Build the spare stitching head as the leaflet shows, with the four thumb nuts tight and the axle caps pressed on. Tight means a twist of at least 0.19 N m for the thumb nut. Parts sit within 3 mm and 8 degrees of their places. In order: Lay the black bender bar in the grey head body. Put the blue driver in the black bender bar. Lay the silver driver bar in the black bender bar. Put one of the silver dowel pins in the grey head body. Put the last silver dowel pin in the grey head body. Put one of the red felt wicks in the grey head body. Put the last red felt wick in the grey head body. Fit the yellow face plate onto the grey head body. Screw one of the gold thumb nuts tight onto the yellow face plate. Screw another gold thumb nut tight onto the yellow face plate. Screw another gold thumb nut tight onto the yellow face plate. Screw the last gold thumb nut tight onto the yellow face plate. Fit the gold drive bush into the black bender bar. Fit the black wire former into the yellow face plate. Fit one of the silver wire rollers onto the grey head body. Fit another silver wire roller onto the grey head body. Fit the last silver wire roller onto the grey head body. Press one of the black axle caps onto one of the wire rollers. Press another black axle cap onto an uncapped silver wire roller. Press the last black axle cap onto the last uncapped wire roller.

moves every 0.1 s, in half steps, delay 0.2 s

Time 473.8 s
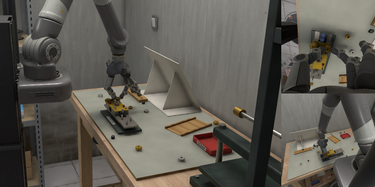C519 R479652682500600502592499540018t500478675i530601673m500519677r470601674e436500651

R500500500500572500500e484504518
R500502500500566500500i500497502m500487496r500498501e485504516
R500502500500554500500e486504514
R500500500500540500500e489504511
R500502500500528500500e493502509
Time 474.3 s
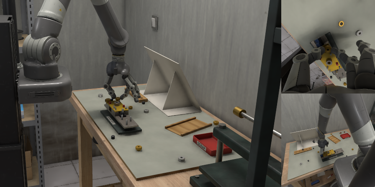C519 R478652681501600501597499475017t500478675i530596676m500519677r470595676e431501656

R500502500500514500500
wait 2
Rt500505498m500492497
Rt500502499m500498499
Rt500499500m500501500
Rt500498500m500502500
Rt500498500
hold
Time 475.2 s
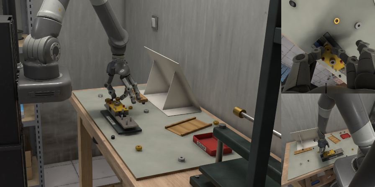C519 R477652681501600501593499463022t500476675i530595676m500521678r470595676e430501657

R500500500500498500500
R500500500500488500500
R500500500500474500500
R501500498500460500500
R500498500500446500500
R500498500500436500500
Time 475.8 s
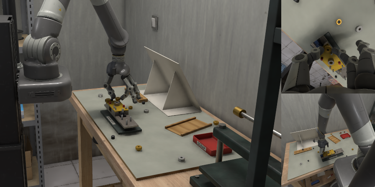C519 R478652681501600501598499481023t500475675i530595676m500522678r470595676e432501656

R500500500500428500500t500501500
R500500500500426500500
R500500500500426500500t500500501i500511494m500501500r500511494
R498500499500426500500t500499500i500512493r500512494
R501500498500428500500
